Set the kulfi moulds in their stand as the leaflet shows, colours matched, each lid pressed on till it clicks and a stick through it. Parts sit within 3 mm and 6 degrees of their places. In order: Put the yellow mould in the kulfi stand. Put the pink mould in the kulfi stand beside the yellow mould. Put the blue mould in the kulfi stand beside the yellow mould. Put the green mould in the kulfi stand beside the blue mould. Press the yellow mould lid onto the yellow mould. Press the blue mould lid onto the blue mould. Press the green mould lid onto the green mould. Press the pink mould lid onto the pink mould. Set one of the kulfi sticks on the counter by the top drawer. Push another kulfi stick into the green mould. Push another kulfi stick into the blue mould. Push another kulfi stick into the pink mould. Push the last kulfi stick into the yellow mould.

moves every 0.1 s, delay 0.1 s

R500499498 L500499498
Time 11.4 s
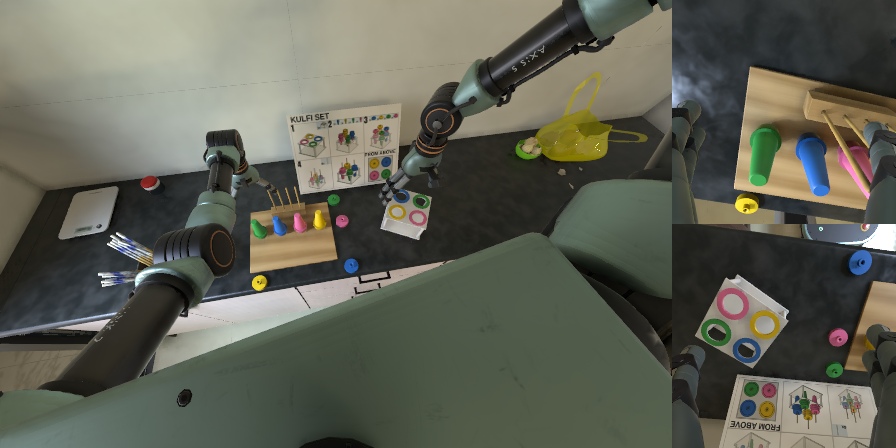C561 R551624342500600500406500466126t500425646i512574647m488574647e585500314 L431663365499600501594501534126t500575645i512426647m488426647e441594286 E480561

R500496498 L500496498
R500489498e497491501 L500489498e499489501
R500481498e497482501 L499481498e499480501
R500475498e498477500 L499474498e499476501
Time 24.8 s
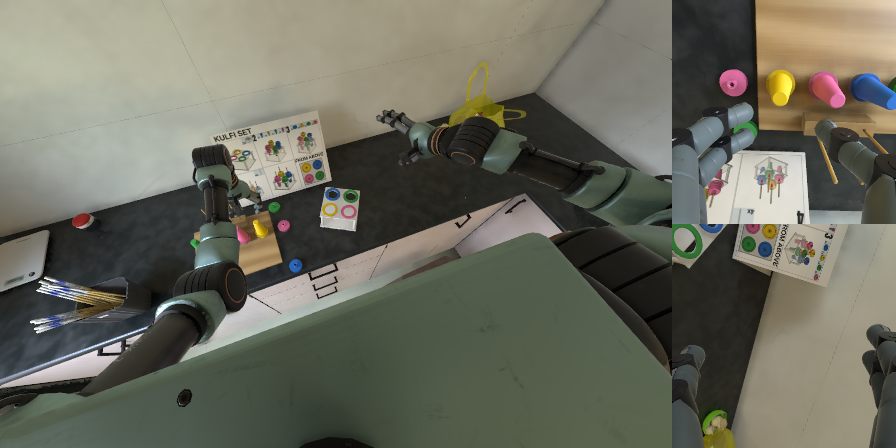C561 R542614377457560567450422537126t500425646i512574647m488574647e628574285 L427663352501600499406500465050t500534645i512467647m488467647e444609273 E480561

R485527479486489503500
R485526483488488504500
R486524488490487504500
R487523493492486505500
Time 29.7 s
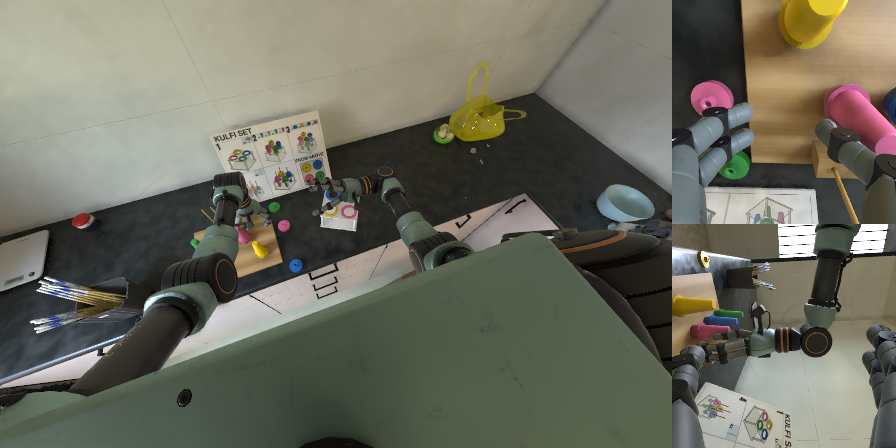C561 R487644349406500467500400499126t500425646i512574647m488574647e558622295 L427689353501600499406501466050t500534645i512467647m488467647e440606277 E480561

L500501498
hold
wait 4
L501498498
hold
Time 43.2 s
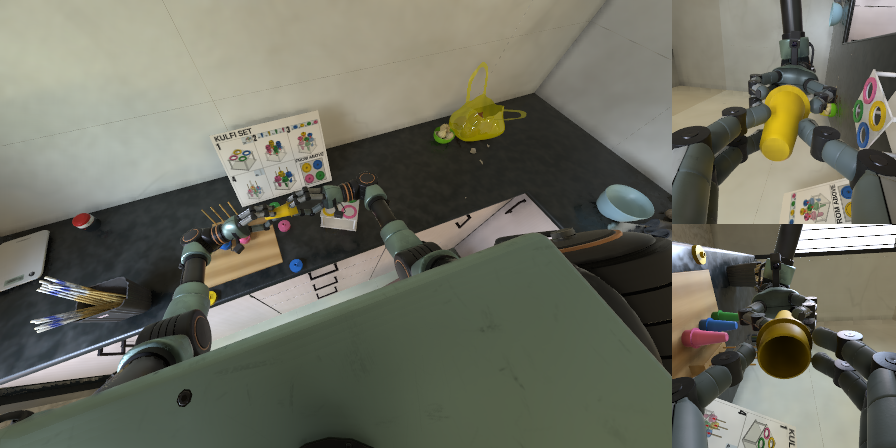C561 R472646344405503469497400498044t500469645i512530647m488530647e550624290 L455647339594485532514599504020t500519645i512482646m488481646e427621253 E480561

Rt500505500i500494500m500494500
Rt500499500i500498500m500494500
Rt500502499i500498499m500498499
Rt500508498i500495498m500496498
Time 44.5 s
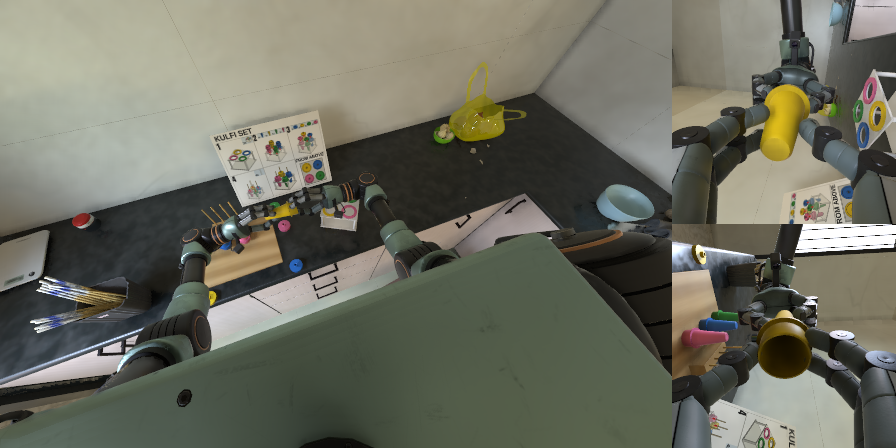C561 R472646344405503469497400498033t500473645i512524647m488524647e550624290 L455647339594485532514599504024t500521646i512480647m488480646e427621253 E480561

Lt500507500i500493500m500494500
hold
Lm500498500
hold
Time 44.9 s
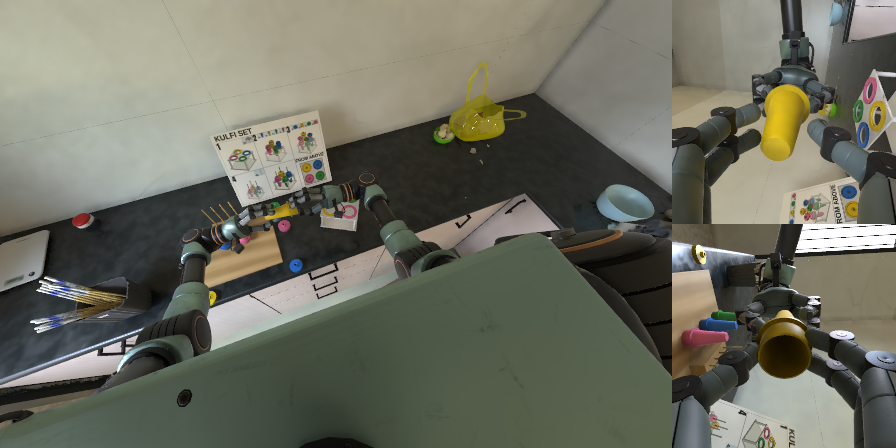C561 R472646344405503469497400498033t500473645i512524647m488524647e550624290 L455647339594485532514599504038t500528646i512473647m488473646e427621253 E480561

Lm500499500
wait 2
R504499500500500499500 L497500497
R507499501 L493500496499500501500
R511498502501500499500 L489500495499500502500
R513498503501500498500 L486501495499500503500
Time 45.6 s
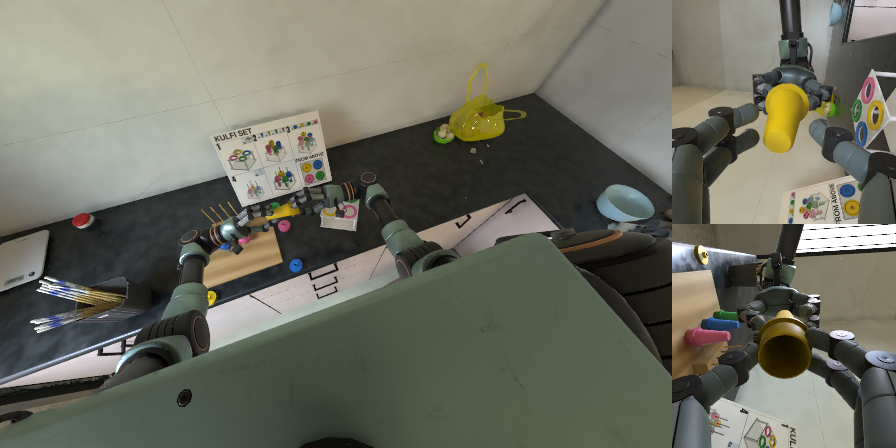C561 R473646344405504469496400498033t500473645i512524647m488524647e551624290 L453648338594486532514599504040t500529646i512472647m488472647e426621252 E480561

R514498504501500496500 L484501495498500505500
R514499505502500494500 L484501497498500508500
R512500507504500491500 L485501499497500512500
R510500508505499488500 L486500502495500514500
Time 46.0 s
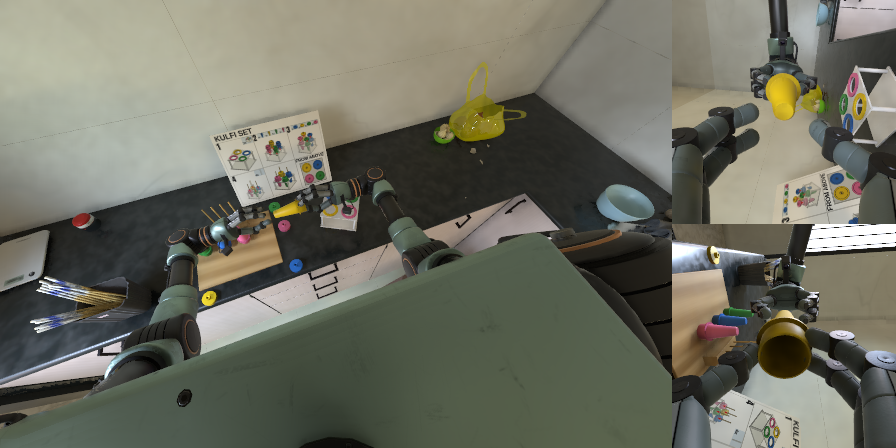C561 R480646347406512469489401495033t500473645i512524647m488524647e556624291 L445649337595497532503600501040t500529646i512472647m488472647e421621250 E480561

R509499509506499486500 L485500503494500515500
R509500509506499485500 L485500503494500516500
R508501508506500485500 L485501503494500516500
R508500508506500486500 L485501503495500516500
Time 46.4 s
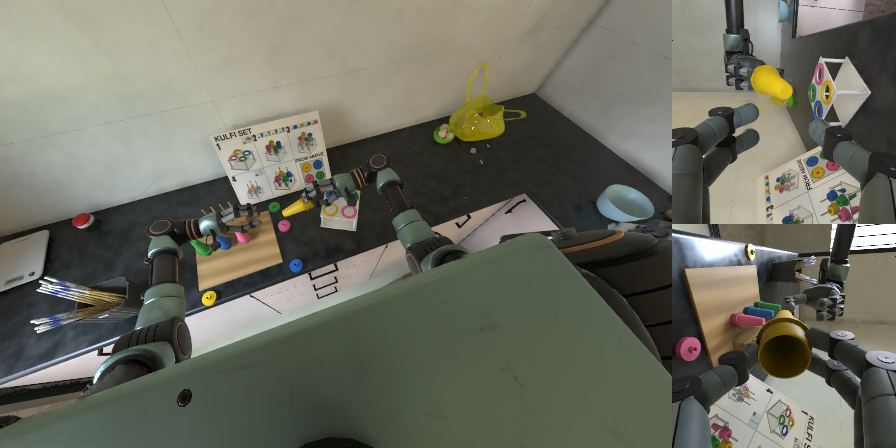C561 R483647350410532470471405488033t500473645i512524647m488524647e557623293 L440650339593518531483598493040t500529646i512472647m488472647e418620249 E480561

R508500508505499486500 L485500503495500516500
R508500508505499486500 L485500503494500516500
R507501507506499486500 L486501503494500516500
R507501508506499486500 L486501503495500516500
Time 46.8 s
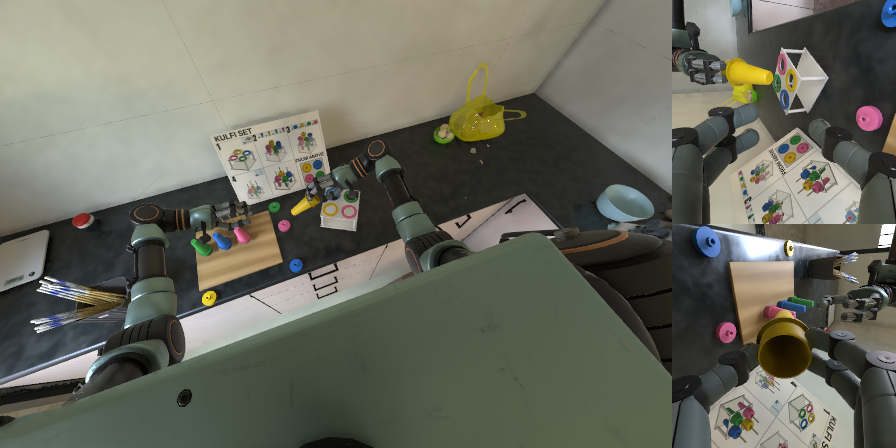C561 R487648355420553473451415480033t500473645i512524647m488523647e556622296 L433652340586543529460590485040t500529646i512472647m488472647e416619251 E480561

R507500507506499486500 L487501503495500516500
R507501506506499486500 L488502503494500516500
R506501506506499485500 L489504503494500516500
R506501506505500485500 L490506503495500516500
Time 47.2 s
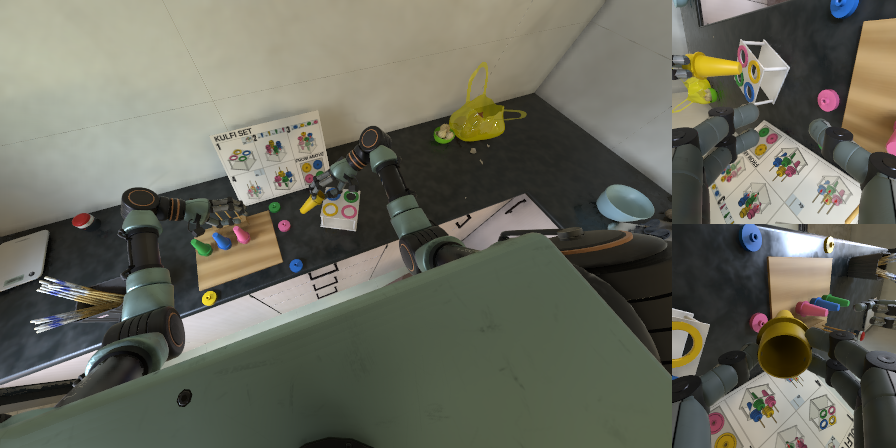C561 R490649358433571477435430472033t500473645i512524647m488523647e552620298 L426654342572565524439576478040t500529646i512472647m488472647e416617254 E480561

R506501506505500486500 L491507502495501516500
R505501506506499486500 L491507502494501516500
R505502505506499486500 L491507502494500516500
R505502505506499486500 L492507502494500516500
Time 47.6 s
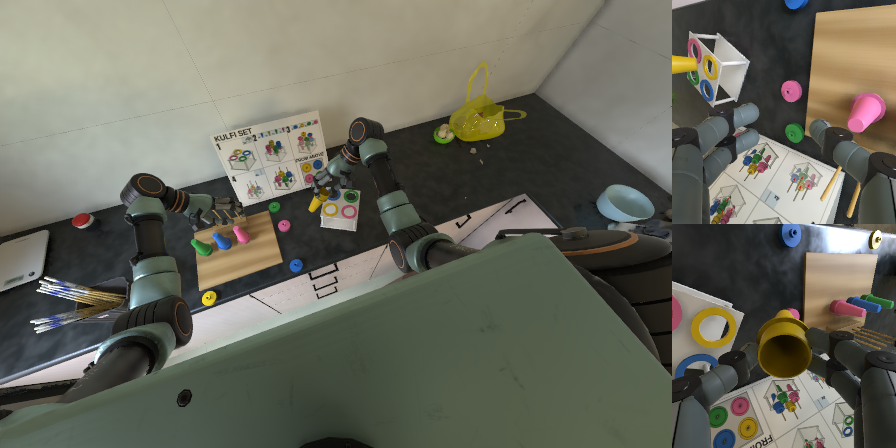C561 R492651361451586483421448466033t500473645i512524647m488523647e546619299 L421658343555582517423557473040t500529646i512472647m488472647e419616259 E480561

R505501506506499485500 L491507502495500517500
R506501505506500485500 L491508502495500517500
R505503505506500486500 L491508502494500516500
R504505504506499486500 L492509502494500515500
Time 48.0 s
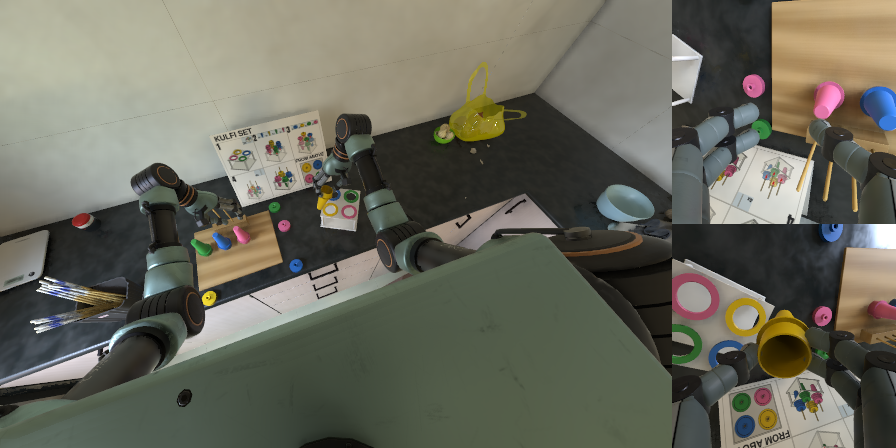C561 R495653364471595491413470462033t500473645i512524647m488523647e538617299 L416662344533594510411534469040t500529646i512472647m488472647e425615263 E480561

R503507502505499487500 L494511502495500514500
R502510501504500489500 L496513501496500513500
R501510501504500491500 L497512500497500511500
R500509500503499492500 L498511500497500509500
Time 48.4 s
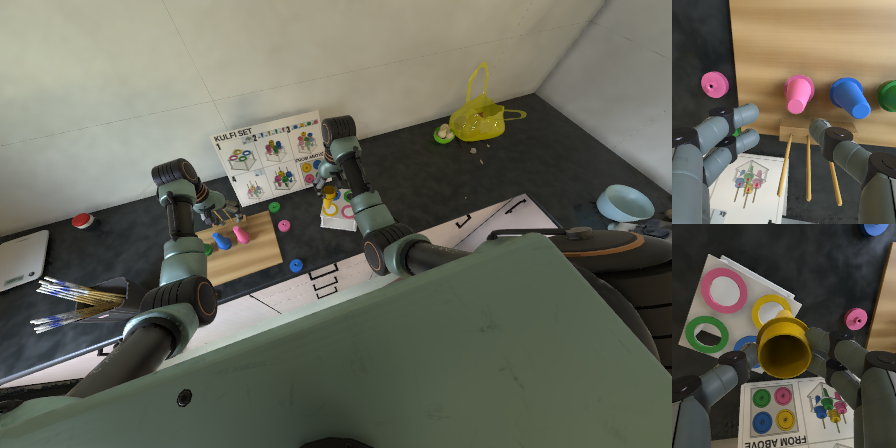C561 R497656366490599498409489460033t500473645i512524647m488523647e531616297 L412667345513599502407513467040t500529646i512472647m488472647e430613267 E480561

R500507499503499494500 L499509500498500507500
R500504499502500496500 L500506500499500505500
hold
R501499499 L500499499
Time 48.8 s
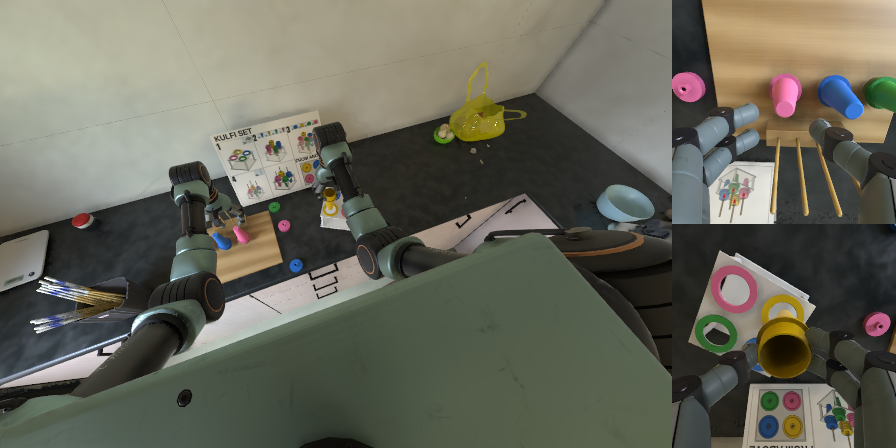C561 R497660367499600501409500459033t500473645i512524647m488523647e528616295 L411672346501600499406501467040t500529646i512472647m488472647e434612269 E480561

hold
hold
hold
R500502499 L500501499
R500504499 L500504499
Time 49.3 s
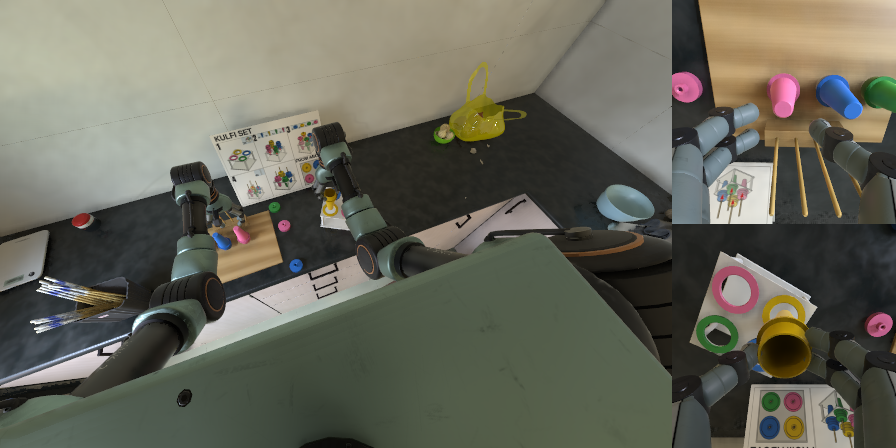C561 R497660367499600501409500459033t500473645i512524647m488523647e528616295 L411672346501600499406501467040t500529646i512472647m488472647e434612269 E480561

R501505499 L500505498
R501505499501500500500 L501505498
R501504499 L501505499
R500504499 L501504499
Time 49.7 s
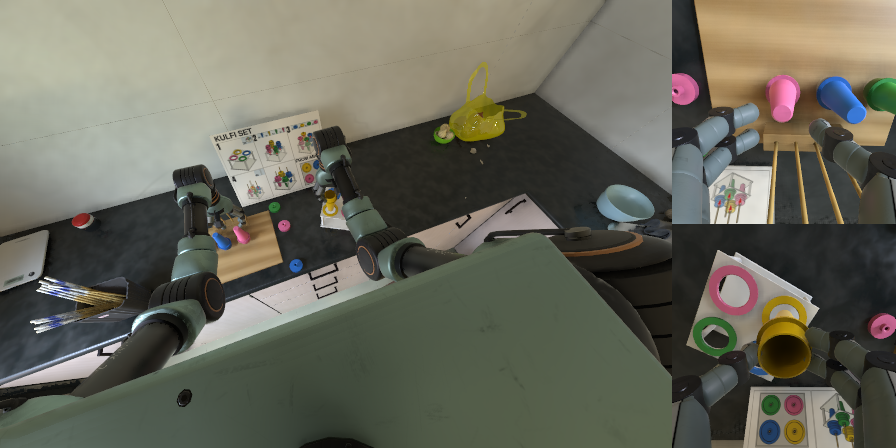C561 R497663367499600502409500459033t500473645i512524647m488523647e528616294 L411675346501600499406501467040t500529646i512472647m488472647e433612269 E480561

R500505499 L500504499
R501505499 L500505499
R501504499 L500504500
R501504499 L500504499
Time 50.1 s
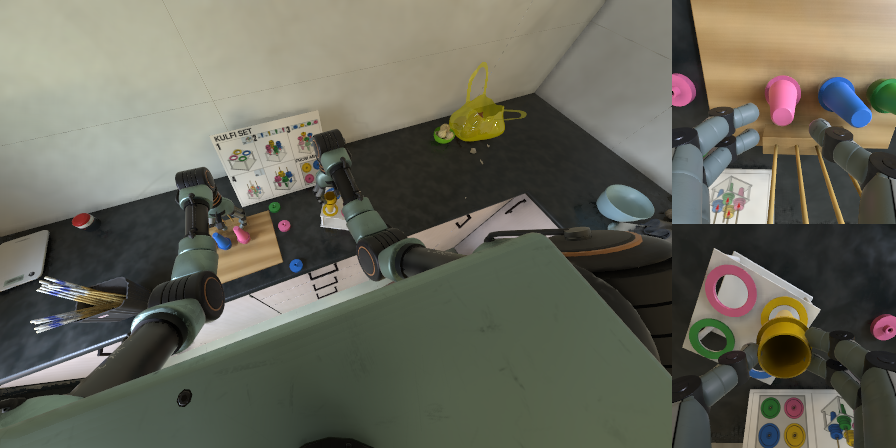C561 R497666367500600502409500459033t500473645i512524647m488523647e528616294 L411678346501600499406501467040t500529646i512472647m488472647e433612270 E480561

R501504499 L501504498
R501505499 L501505498
R500505499501500500500 L501505499
R500504499 L500504499
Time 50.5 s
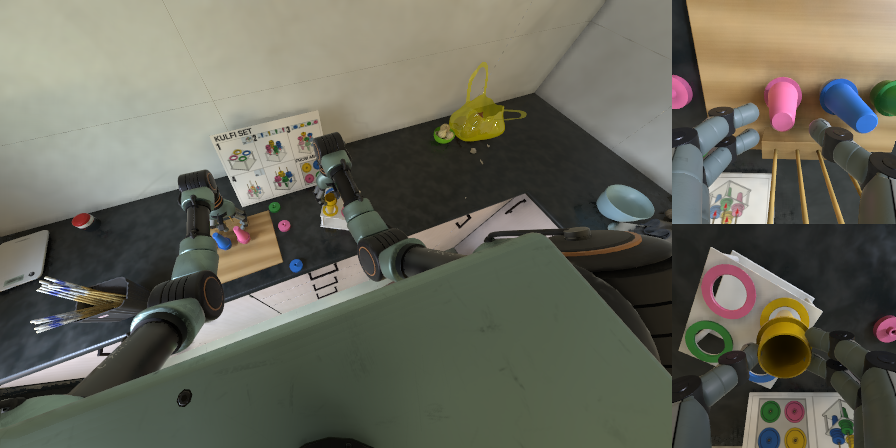C561 R497668367499600502409500459033t500473645i512524647m488523647e529617294 L411680346501600499406501467040t500529646i512472647m488472647e433612270 E480561

R501504499 L500504499
R501505499 L500505499
R501505499 L501504499
R501504499 L501504499
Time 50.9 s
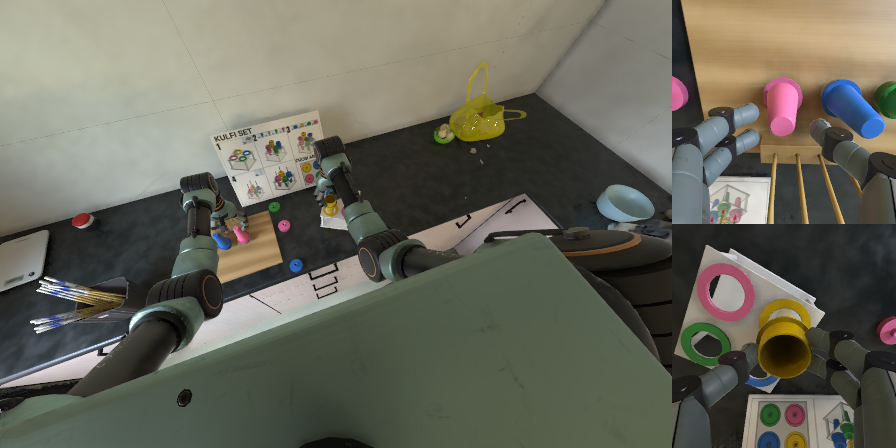C561 R497670367500600503409501459033t500473645i512524647m488523647e529617294 L411682346501600499406501467040t500529646i512472647m488472647e433611270 E480561

R501504499 L501504499
R501504499 L500504499
R500504499 L500504498
R500505499 L500504498
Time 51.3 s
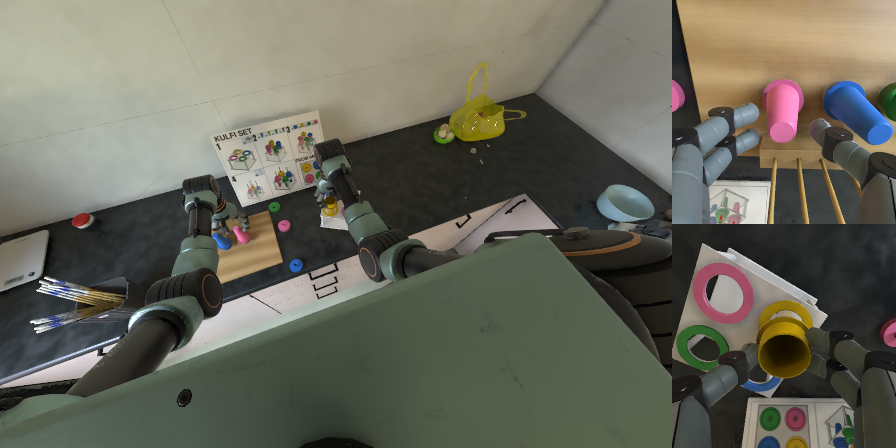C561 R497673367500600503409501459033t500473645i512524647m488523647e529617294 L411685346501600499406501467040t500529646i512472647m488472647e432611271 E480561

R500505499 L501504499
R501505499 L501504499
R501504499 L501504499
R501504499 L501504499
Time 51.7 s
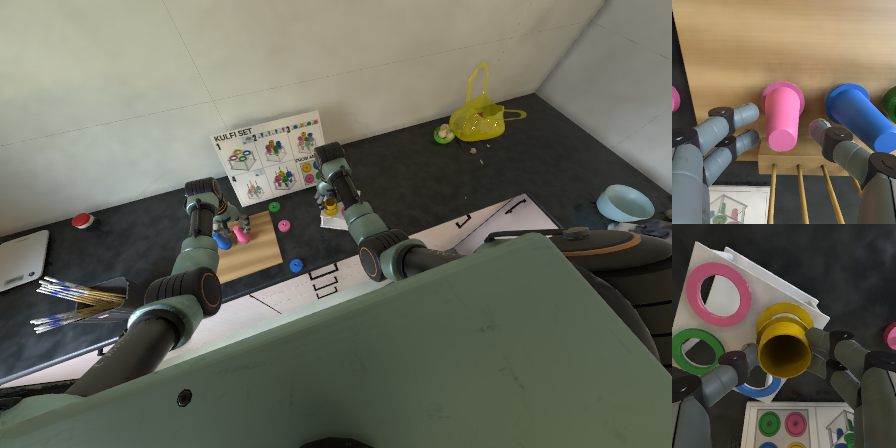C561 R497675367500600503409501459033t500473645i512524647m488523647e529617294 L411687346501600499406501467040t500529646i512472647m488472647e432610271 E480561

R500505499 L501504498
R500505498 L501504498
R500504498
R501504499
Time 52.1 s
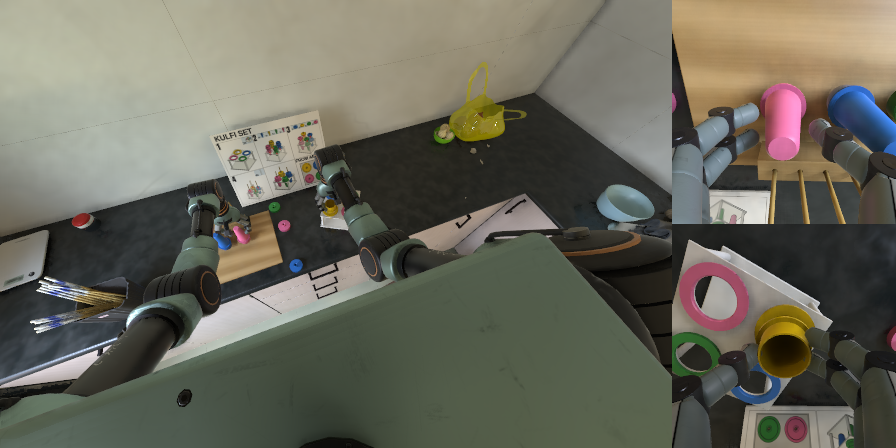C561 R497678367500600503409501459033t500473645i512524647m488523647e530617294 L411690346501600499406501467040t500529646i512472647m488472647e432610272 E480561

R501504499
R501504499
R500504498
R500504499
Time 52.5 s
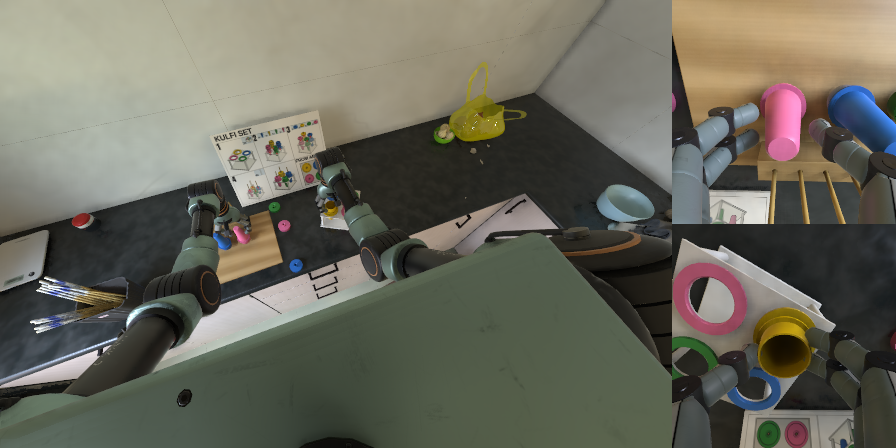C561 R497681367500600503409501459033t500473645i512524647m488523647e530617294 L411690346501600499406501467040t500529646i512472647m488472647e432610272 E480561

R500503499
R501501499
R501500499
R501500499
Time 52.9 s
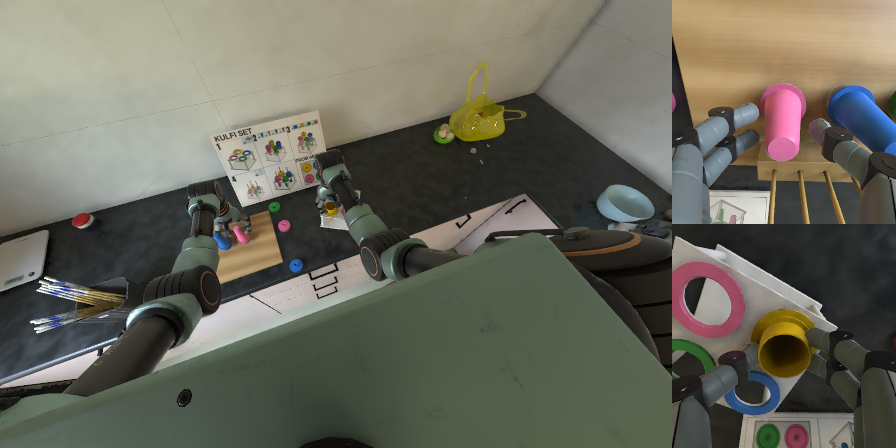C561 R497682367500600503409501459033t500473645i512524647m488523647e530617294 L411690346501600499406501467040t500529646i512472647m488472647e432610272 E480561

R500500499
R500500499
R501501498
L500499499
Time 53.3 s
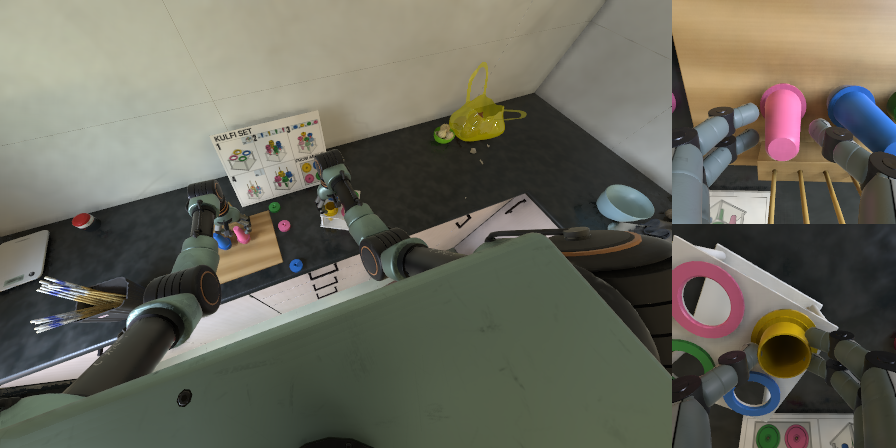C561 R497682367499600503409501459033t500473645i512524647m488523647e530617295 L411690346501600499406501467040t500529646i512472647m488472647e432610272 E480561

R501499499
hold
L501498498
hold
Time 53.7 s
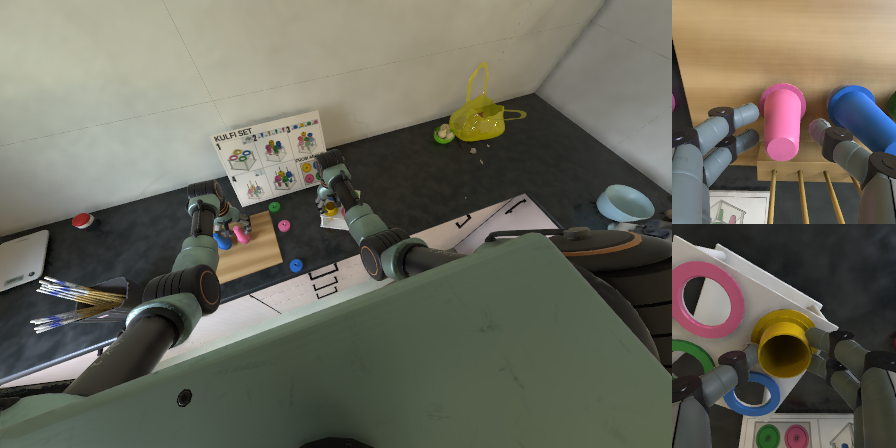C561 R497682367499600503409501459033t500473645i512524647m488523647e530617295 L411690346501600499406501467040t500529646i512472647m488472647e432610272 E480561

hold
L501499499
Rt500510497i500492498m500493498 Lt500497500i500503500m500502500
R501499498t500504499i500497499m500497499 Lt500495500i500505500m500505500
Rt500499500i500501500m500501500 Lt500495500i500505500
Rt500498500i500502500m500502500 Lt500495500i500505500m500505500
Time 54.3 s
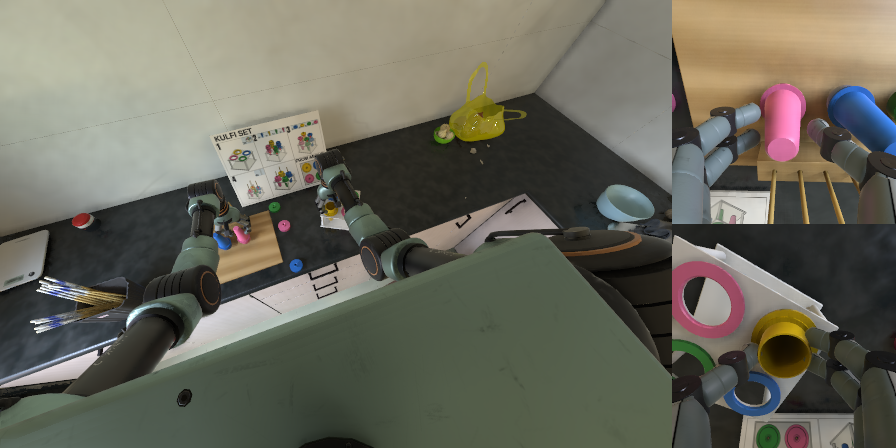C561 R497682367499600503409501459034t500473645i512525647m488524647e530617294 L411690346501600499406501467035t500527646i512474647m488474646e432610272 E480561

Rt500497500i500503500m500503500 Lt500495500i500505500m500505500
Rt500496500i500504500m500504500 Lt500495500i500505500m500505500
Rt500492500i500509500m500510500 Lt500495500i500505500m500505500
Rt500494500i500507500m500508500 Lt500499500i500501500m500505500
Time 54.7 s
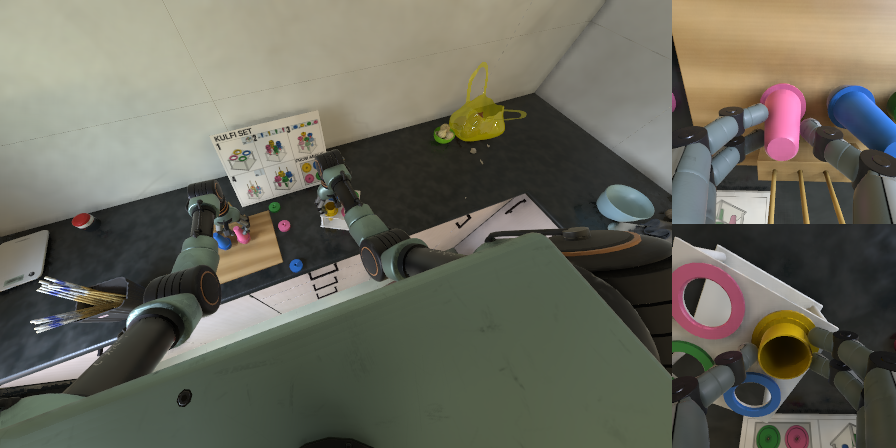C561 R497682367500600503409501459041t500470645i512528647m488527647e530617294 L411690346501600499406501467024t500521646i512480647m488480646e432610272 E480561

Lt500499500i500501500m500501500
Lt500495498i500504499m500502499
Lt500492497i500506498m500503498
Lm500504498
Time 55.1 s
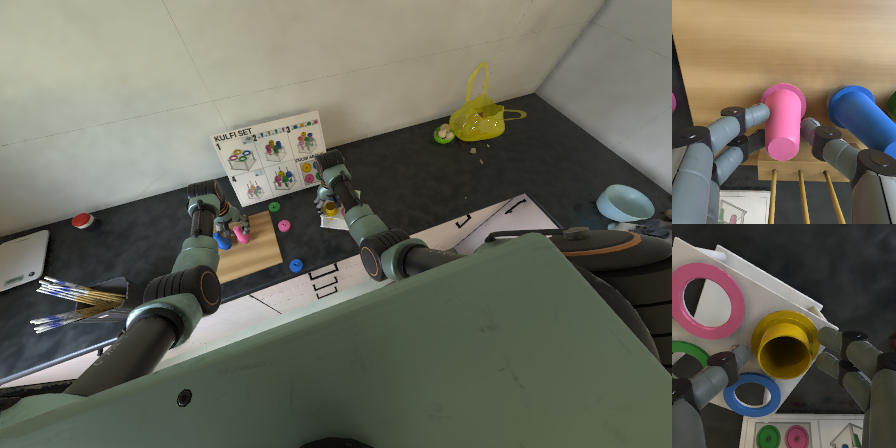C561 R497682367500600503409501459053t500464645i512534647m488534647e530617294 L411690346501600499406501467022t500520646i512480647m488481647e432610272 E480561

hold
hold
R501495499500500501500 L501495498m500504499
R501491499 L501491498500500499500
R501487499499500501500 L501487498501500498500
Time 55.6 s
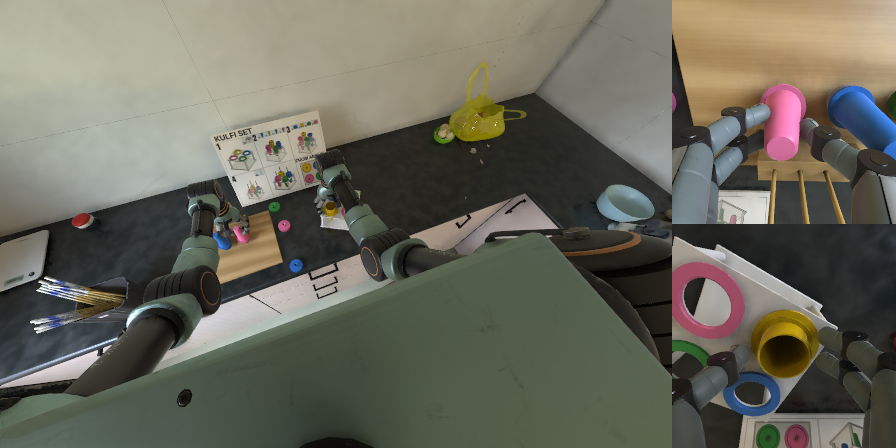C561 R497682367499600503409500459053t500464645i512535647m488535647e530617294 L411689346501600499406501467021t500519645i512481647m488482646e432610271 E480561

R500484498499500502500 L500484499501500498500
R500482498499500504500 L502481499501500496500
R500481497498500506500 L504479498502500494500
R500478497496500509500 L507478496503500491500
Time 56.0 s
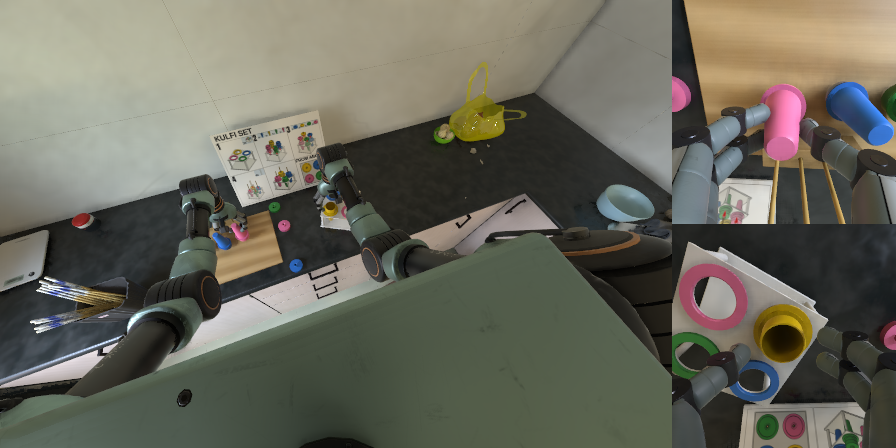C561 R497674367494600501409495459053t500464645i512535647m488535647e532618294 L412681346507600501406506467021t500519645i512481647m488482646e431612268 E480561

R500477496495500512500 L510477496504500488500
R499478496494500514500 L511477496505500486500
R498480495494500514500 L512479496505500485500t500492498i500507498m500505499
R497480495494501515500 L513480496505500485500t500491497i500508497m500506498
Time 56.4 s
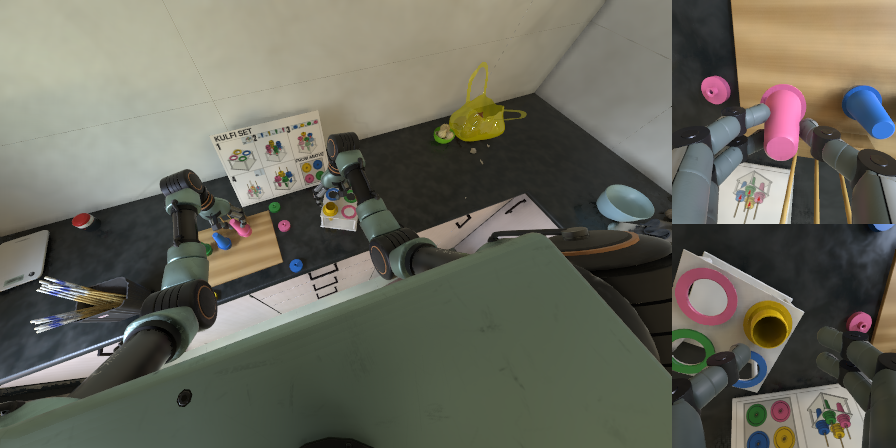C561 R496666365479598495411479460054t500464645i512535647m488535647e537618296 L416673345522597506408523467021t500519645i512481647m488482646e429614265 E480561

R497483493493501515500 L514481496506500485500
R497487492493500515500 L514484496506500485500
R496489492494500515500 L515486496505500484500
R496490492494500515500 L515488496505500485500t500493498i500507498m500505499
